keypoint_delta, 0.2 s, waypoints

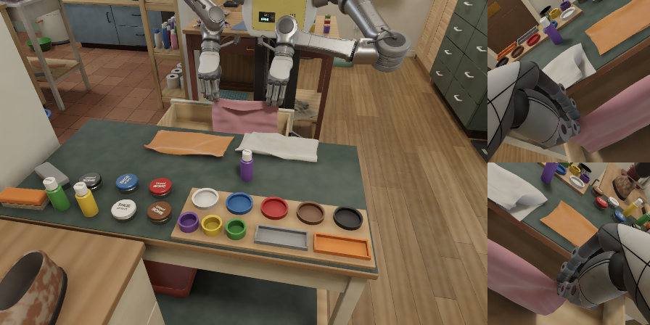R -99 510 1001, 5 100 -1, -17 0 -99, 0, tips 18 46 133, 25 59 135, 7 58 135, -11 54 132. L 98 511 968, -6 100 1, 17 0 99, 0, tips 18 -45 133, 25 -61 135, 7 -60 135, -11 -55 132. Base. Camera 1376, 0 63 78, 100 0 0

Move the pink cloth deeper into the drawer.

R502514512502499505500499497t500509497i499494498m500497499r500500500 L503514511499499501499499501t500492497i499505498m500503499r500500500 B500500500
